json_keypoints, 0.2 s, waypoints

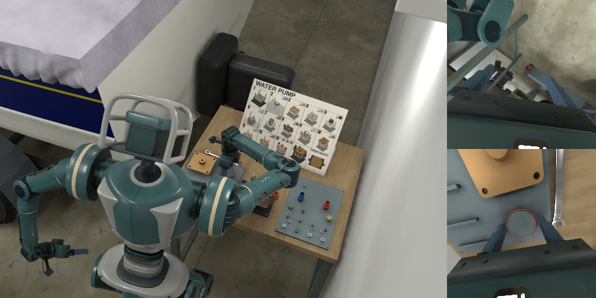R 478 -145 830, 0 0 -100, 99 -10 0, 68. L 82 390 557, 61 -46 -64, 18 87 -46, 110. Base. Camera -761 -391 2283, 67 15 -72, 27 -96 6
{"right": {"points": [478.1, -145.4, 949.9, 434.3, -141.0, 829.8, 522.2, -149.9, 830.0]}, "left": {"points": [9.2, 445.7, 634.1, 93.9, 447.1, 527.1, 71.0, 333.7, 586.5]}, "base": [0.0, 0.0, 0.000]}

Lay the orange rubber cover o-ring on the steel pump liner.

{"right": {"points": [478.1, -145.5, 949.9, 437.0, -141.3, 829.8, 519.4, -149.7, 829.9]}}
